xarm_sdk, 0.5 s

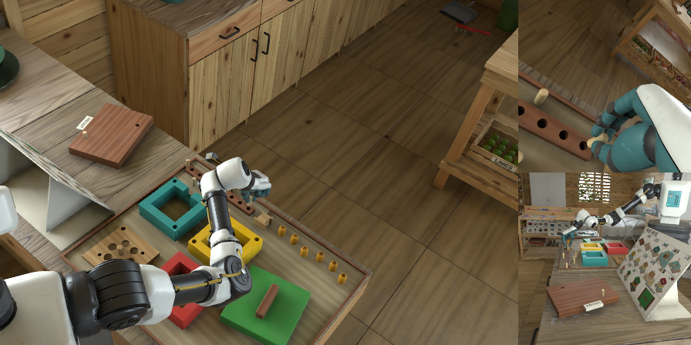R 436 -642 75, 0 0 -100, 45 -89 0, 3, tips 15 38 124, 24 55 125, 7 57 125, -10 40 64, -21 39 57. Base. Camera -499 -154 1288, 61 -33 -72, -38 -92 10
arm.set_servo_cartesian([435.9, -641.9, 75.3, -179.8, 0.2, 26.6])
arm.set_gripper_position(28)
arm.move_thumb(15.4, 37.8, 124.0)
arm.move_index(24.1, 54.8, 125.1)
arm.move_middle(6.6, 57.2, 125.4)
arm.move_ring(-9.9, 40.2, 63.6)
arm.move_little(-20.9, 39.2, 56.9)
base.move(0.0, 0.0, 0.0)

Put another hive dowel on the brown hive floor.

arm.set_servo_cartesian([426.7, -696.5, 117.2, -180.1, 0.3, 20.9])
arm.set_gripper_position(0)
arm.move_thumb(16.0, 46.2, 121.2)
arm.move_index(23.0, 50.8, 124.3)
arm.move_middle(6.0, 51.8, 123.5)
arm.move_ring(-9.9, 40.2, 58.9)
arm.move_little(-20.5, 39.8, 53.8)
base.move(-0.2, 0.0, 0.0)
